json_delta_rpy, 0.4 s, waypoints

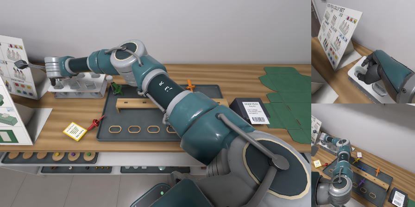R 793 95 995, 25 43 -87, 95 -29 13, 14, tips 15 26 124, 15 67 126, 7 43 72, -10 42 63, -21 39 58. Base. Head -34 54. Camera 115 -43 1476, 48 -33 -82, -57 -82 0

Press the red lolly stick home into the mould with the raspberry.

{"arm": {"position": {"x": -0.2, "y": -0.5, "z": 10.3}, "grip": 0.17, "thumb": {"thumb_x": 0.0, "thumb_y": -1.6, "thumb_z": 0.0}, "index": {"index_x": 0.1, "index_y": 2.1, "index_z": 0.0}, "middle": {"middle_x": -0.6, "middle_y": 0.5, "middle_z": 2.1}, "ring": {"ring_x": -0.2, "ring_y": -1.0, "ring_z": 1.9}, "little": {"little_x": 0.3, "little_y": 0.3, "little_z": 0.4}}}
